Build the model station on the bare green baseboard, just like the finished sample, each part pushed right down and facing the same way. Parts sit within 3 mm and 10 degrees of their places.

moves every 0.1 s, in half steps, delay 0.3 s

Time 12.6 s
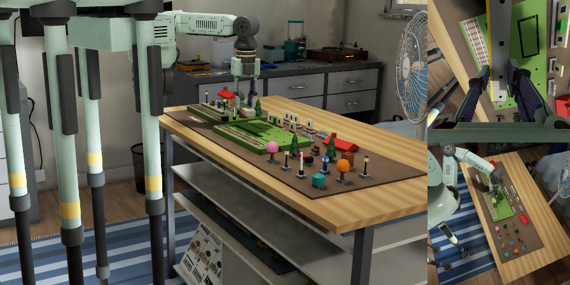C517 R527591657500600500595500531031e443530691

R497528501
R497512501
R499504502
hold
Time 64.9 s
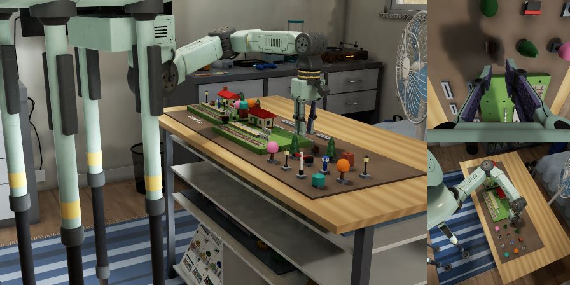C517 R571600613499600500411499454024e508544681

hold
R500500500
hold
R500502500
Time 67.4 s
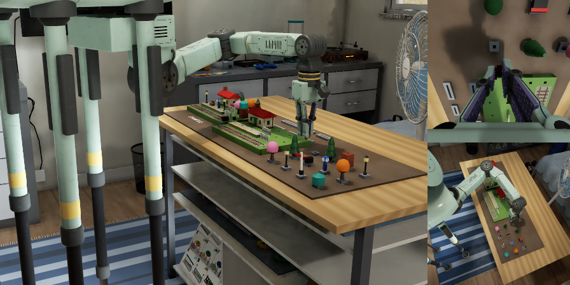C517 R568600618501600500411500454011e505545683

R411494599501498503500e371518530
R413498595
R413504591
R416508584
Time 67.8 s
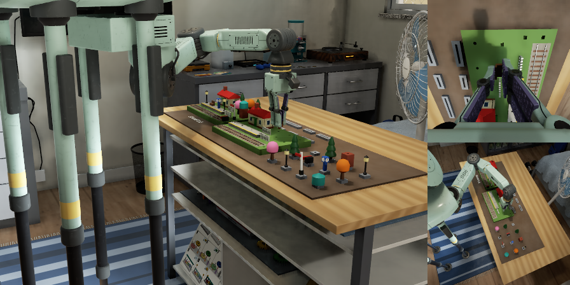C517 R547598641501600500412501453011e471547696

R425512575
R448518550
R472520531501498503500
R489518513
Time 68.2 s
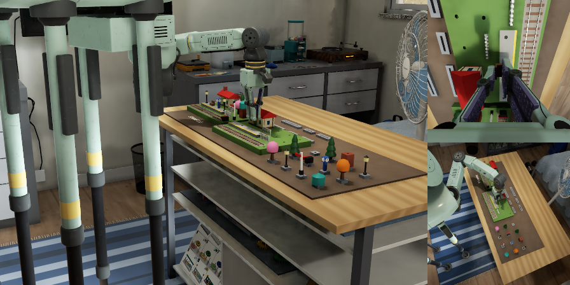C517 R530599659501600500412501452011e446552697

R498512504
hold
hold
hold
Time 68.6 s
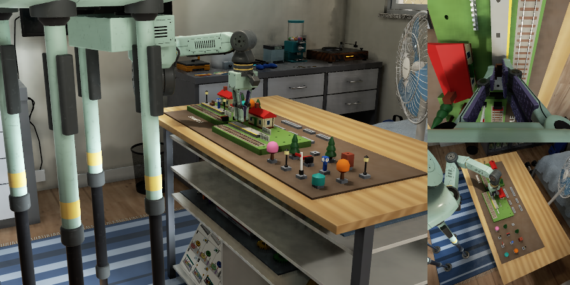C517 R524602665500600500413500451011e440554696

R500502500
R502506501
R502508501
R502510501
R502510501
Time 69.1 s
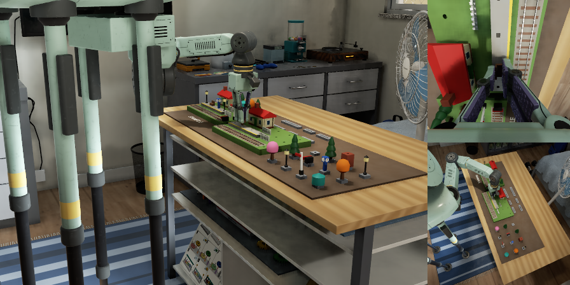C517 R524603665500600500413500451011e441554696

R500508500
R500508500
R500510500
R500508500
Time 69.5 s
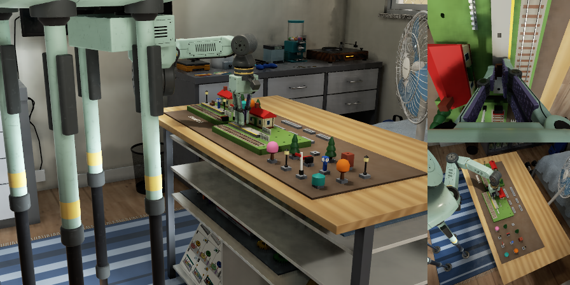C517 R525605665500600500413500451011e441555696

hold
hold
R500500500
hold
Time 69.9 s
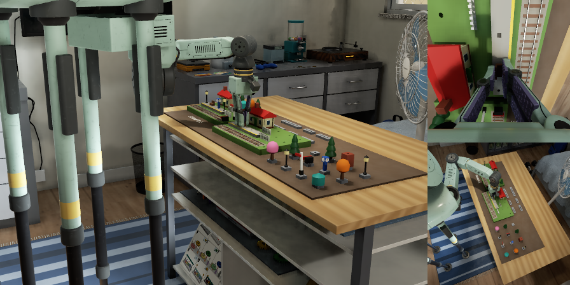C517 R525606665500600500413500451011e441556696

hold
hold
R500500500500500500514
R500500500500500500509
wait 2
R500492500
R500472500
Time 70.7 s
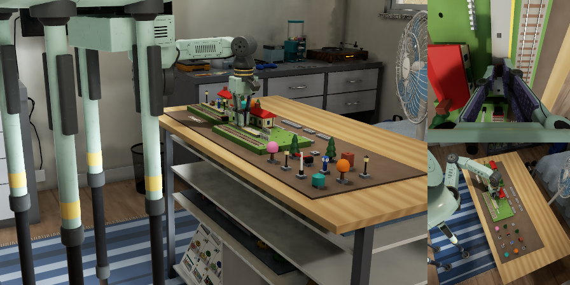C517 R525606665500600500413500451017e441555696

R504454491500500500503
R511444470
R519450438500502500500
R530462403
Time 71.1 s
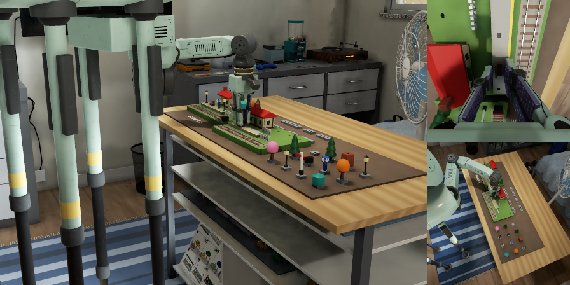C517 R525602665500600500413500451020e441553696

R537480380
R540490370
R540498370
R539502367498502499500
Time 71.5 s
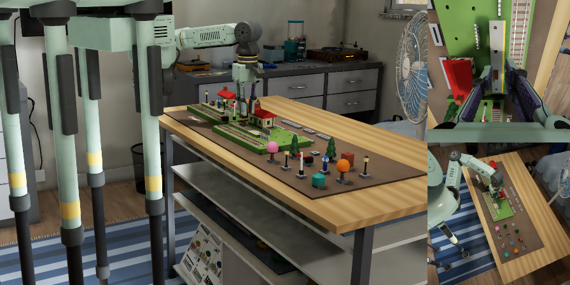C517 R528594653500600500412500452023e450546697

R538504369
R538502369498502499500
R538500374
R540500370498502499500
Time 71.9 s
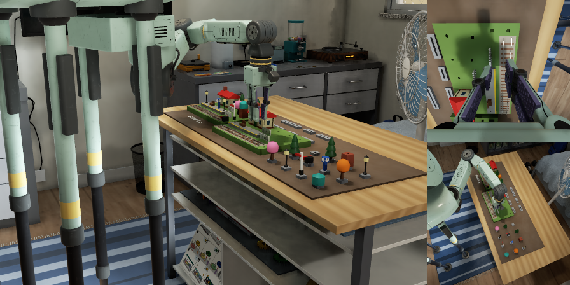C517 R536592626500600501412500453023e476538693

R539502376
R535508384
R531516401e583502427
R523524431
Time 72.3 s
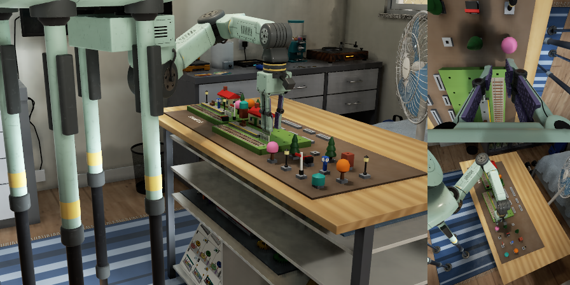C517 R544593599500600501411500454023e504530680

R512524461
R505514485
hold
hold
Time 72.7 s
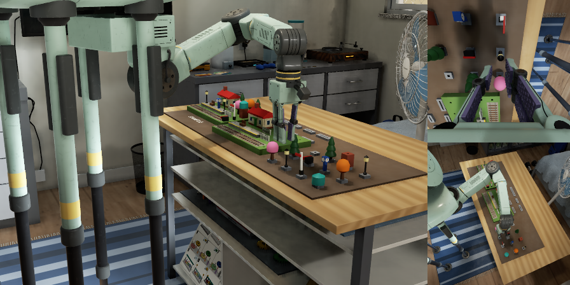C517 R550596578500600501411500454023e523530663

hold
R501508498
R499516497500502500500
R499520497
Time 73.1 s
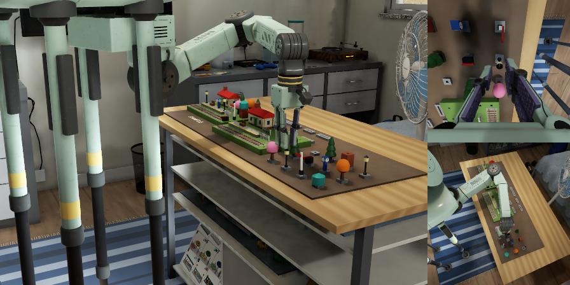C517 R551597577500600500411500454023e523530663

R498518499
R500516500
R501516498
R499514497
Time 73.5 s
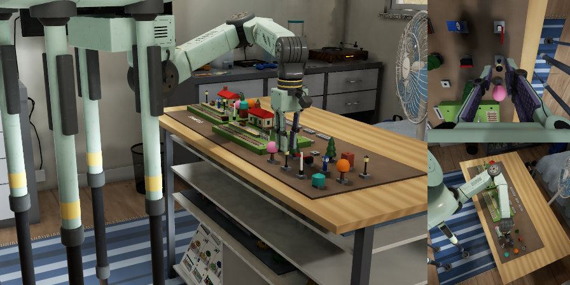C517 R551600577500600500411500455023e524531663

R499508497500500500476
R500504500
hold
hold
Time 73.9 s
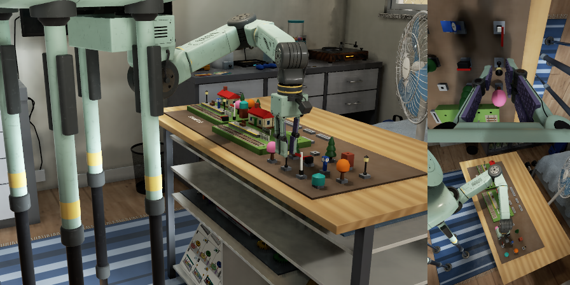C517 R551603576500600500411500455023e524533662

hold
hold
R500496500
R500478500
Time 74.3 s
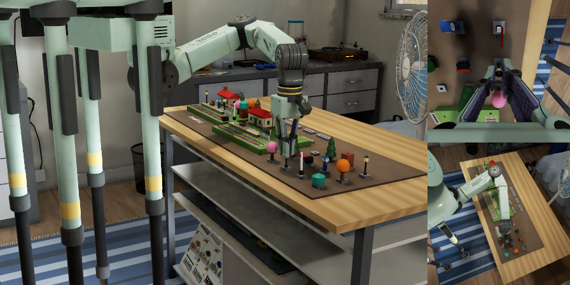C517 R551604576500600500411500455011e525533662

R499456502
R499434506e491494509
R496424518e489508517
R487434549e466508541
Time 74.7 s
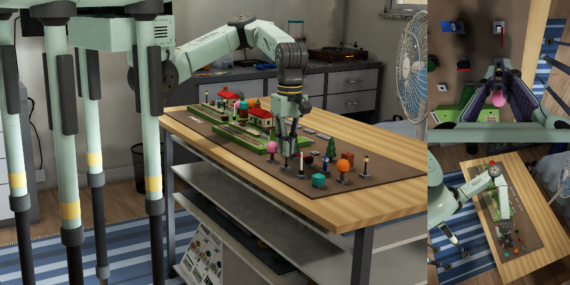C517 R551602576500600500411500455010e524532662

R474454583
R466476610500498500500
R460492621e391510585
R459502623501498503500e383514578
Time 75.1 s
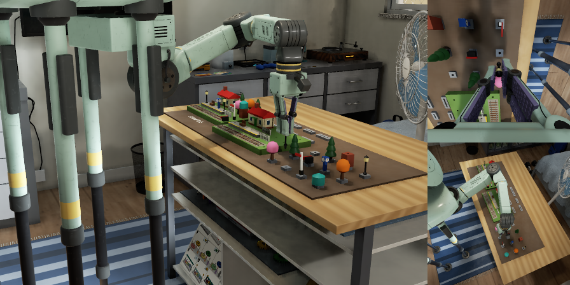C517 R549588581500600500411500455010e520532667

R459506618
R459508620
R459506618
R459506618502498501500e370526536
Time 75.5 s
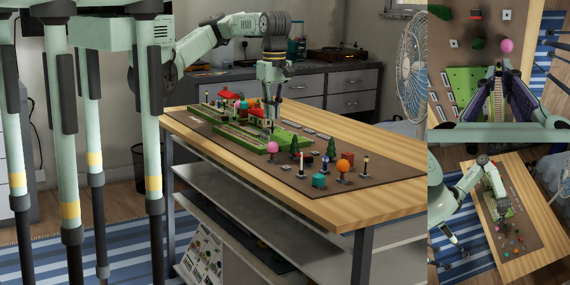C517 R541585608500600499411500454010e493536687

R459506620e361500520
R459506620e362494508
R458506622e373506500
R459512623e378498489
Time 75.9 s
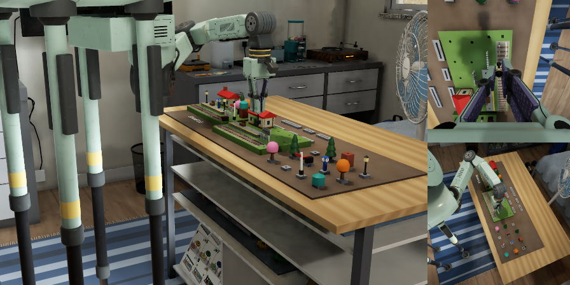C517 R534586629500600499412500453010e473541695

R459518618502498501500e394502483
R466522606e419516487
R469524594
R481526566
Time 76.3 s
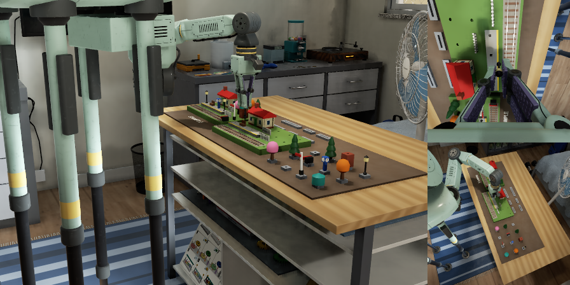C517 R525588654500600499412500453010e445542695

R489526539
R496520516
R502512505
hold
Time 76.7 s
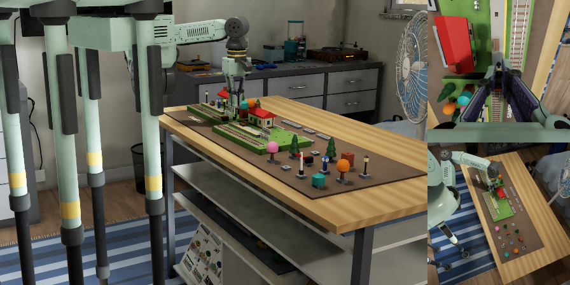C517 R519593673500600499412500452010e432546693

hold
hold
R500504500
R500508500
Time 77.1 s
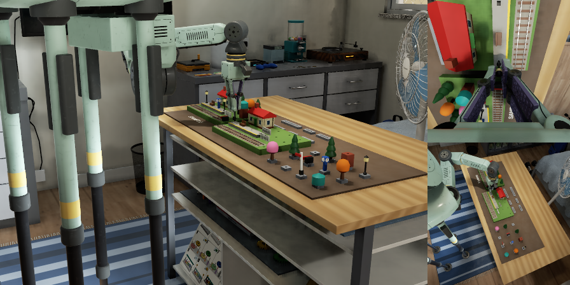C517 R519595676500600500412500452010e431547693

R500512500
R500510500
R500510500
R500510500
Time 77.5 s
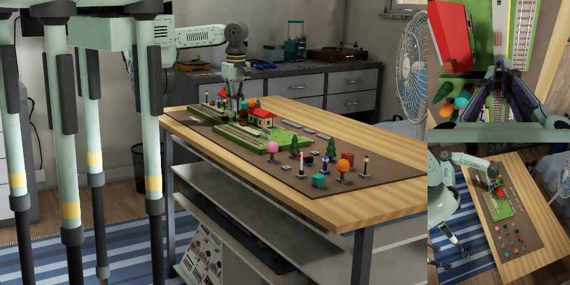C517 R519596676500600500412500452010e431548693

R500510500
R500506500
hold
hold
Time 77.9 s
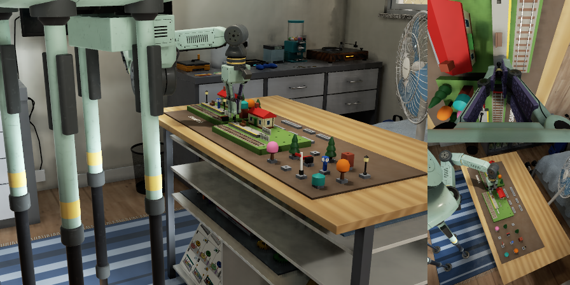C517 R519599676500600500412500452010e431549693

R500500500
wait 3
R500500500500500500515
R500500500500500500509
hold
hold
R500498500
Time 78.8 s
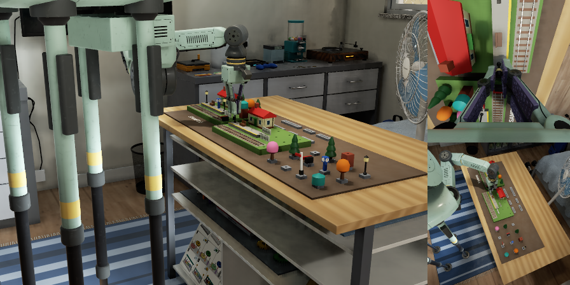C517 R519599676500600500412500452010e431549693

R500480500
R501462498
R509452487
R520452468500500500507
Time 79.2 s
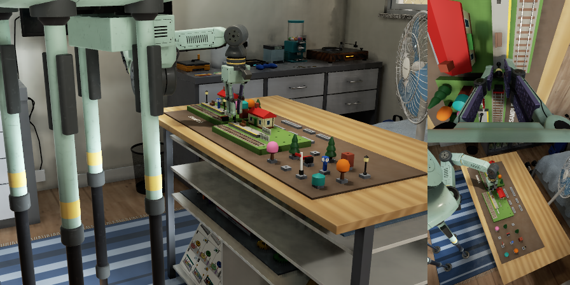C517 R519599676500600500412500452019e431549693

R535466433
R547486405
R554498391
R558504388
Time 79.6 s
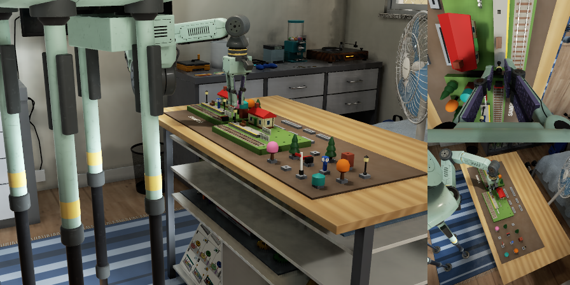C517 R521590672500600500412500452019e434544693

R560506391498502499500
R562506392
R561508390
R559510391
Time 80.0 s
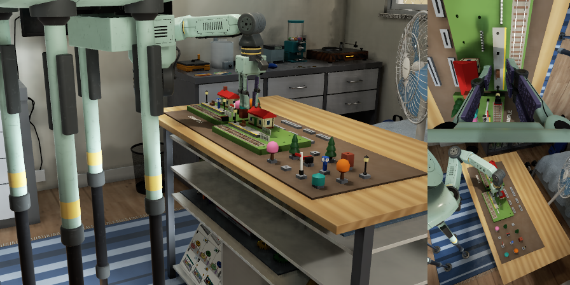C517 R531588651500600501412500452026e453537695

R558510388
R558510392498502499500e620492457
R560510391e626520453
R559512395e620528446
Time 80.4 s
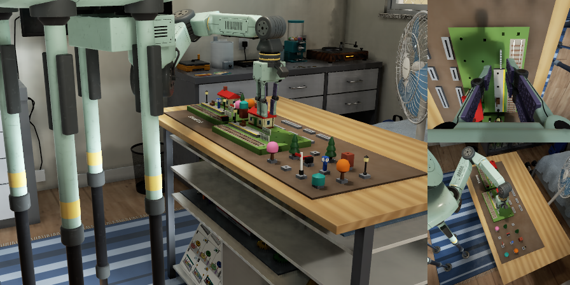C517 R544590628500600501412500453026e479531690

R560512391e611514432
R559512389e602498421
R560512391e594500415
R559516395499502497500
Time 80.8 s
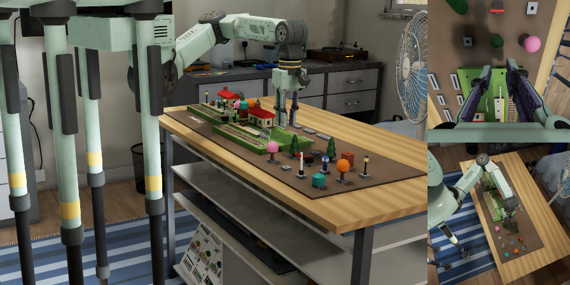C517 R556592606499600500411499454026e504532680

R556520400
R546522416
R533524443
R519524467
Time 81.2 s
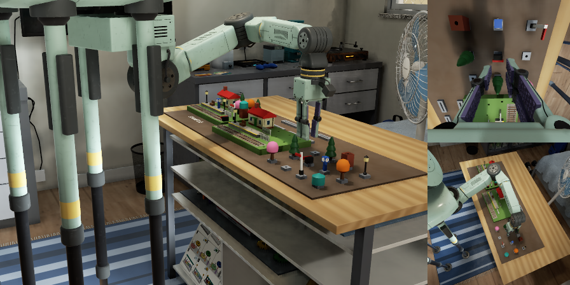C517 R568594583499600500411499454026e525532662

R508516488
R504506497
hold
hold
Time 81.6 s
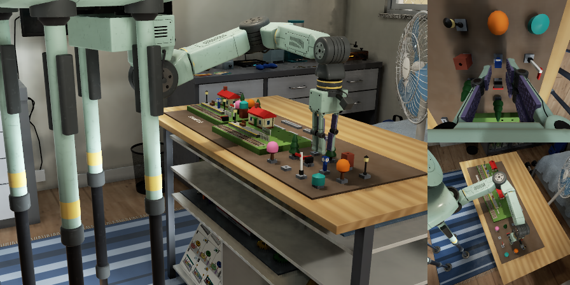C517 R575599570499600500411500454026e534535650

hold
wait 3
R501516503
R501528503
R500530500
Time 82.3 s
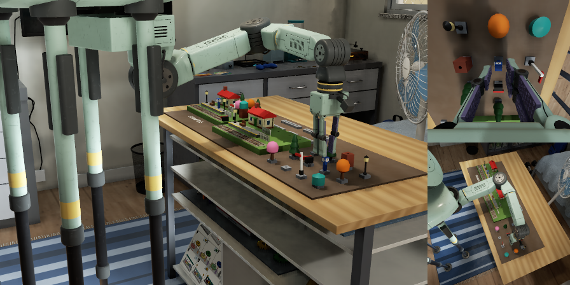C517 R575600569500600500411500454026e534535650

R498518499
R498512499
R500508500500500500481
hold
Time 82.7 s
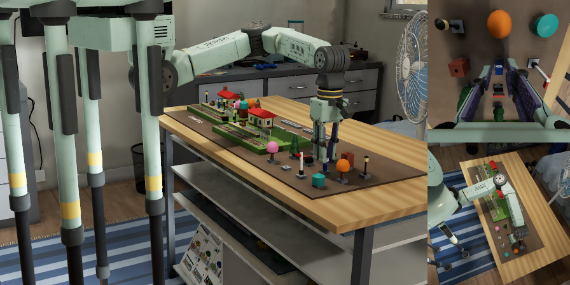C517 R575605570500600500411500454026e534537650

hold
R499500502
hold
hold
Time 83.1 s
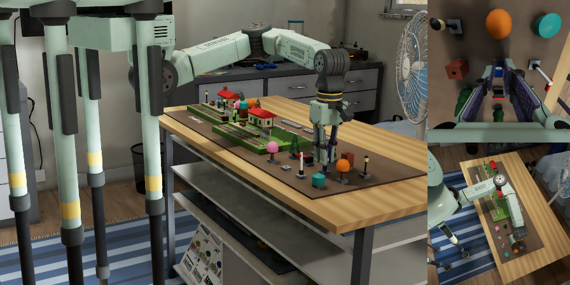C517 R575606569500600500411500454014e535538650

R500496500
R500478500
R500452500
R499422502
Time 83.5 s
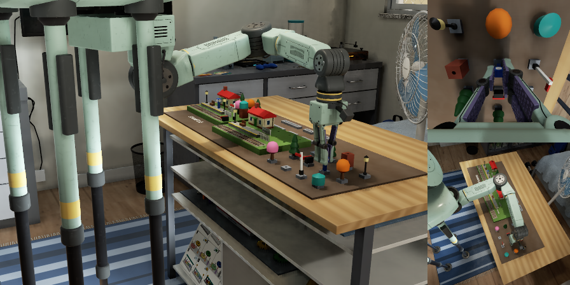C517 R575606570500600500411500454013e535538650

R495406511
R480412541
R461440574
R450470602
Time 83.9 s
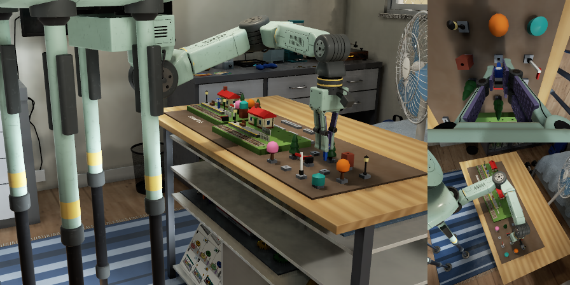C517 R575594570500600500411500454013e533534650

R441494614
R438508617501498503500
R436508620
R435508617
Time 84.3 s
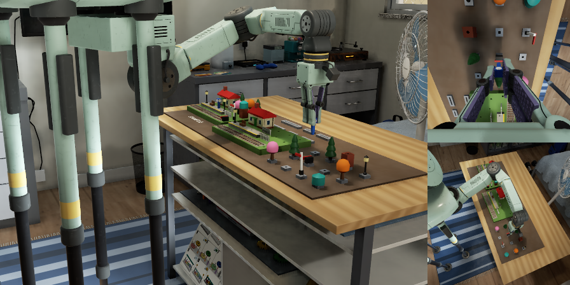C517 R567583586501600500411501454013e523527662

R433508617501498503500e389530577
R433510618
R437512614
R436516616
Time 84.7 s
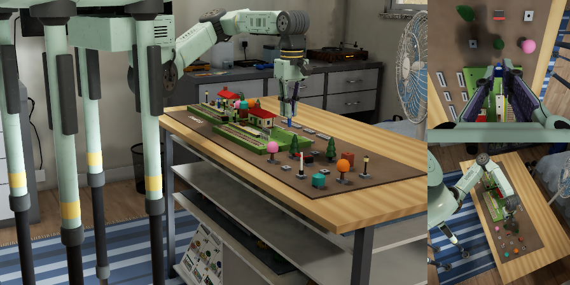C517 R554585611501600500411500454013e502530680

R437520614502498501500
R441530607
R451540590
R470544561
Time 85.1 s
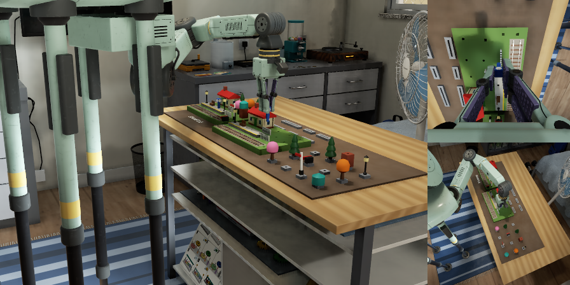C517 R539588638500600500412500452013e469540695

R484540532
R494528513
R498516504
R502506501
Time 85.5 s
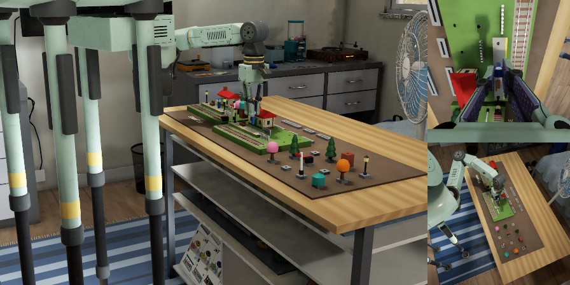C517 R532595651500600500412500452013e456546697

hold
hold
hold
R500502500
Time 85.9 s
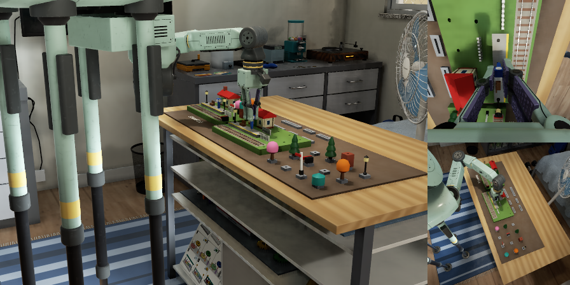C517 R531598652500600500412500452013e454548697

R499506502
R499510502
R499512502
R500512500
R502512501
R502510501
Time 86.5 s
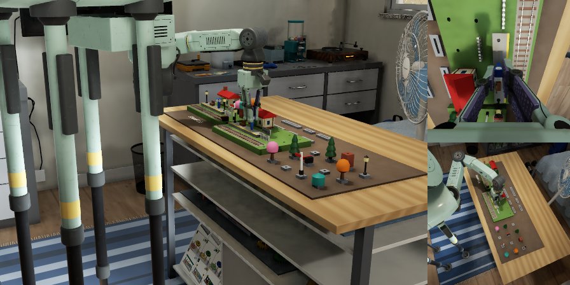C517 R531599652500600500412500452013e454549697

hold
hold
R500500500
hold
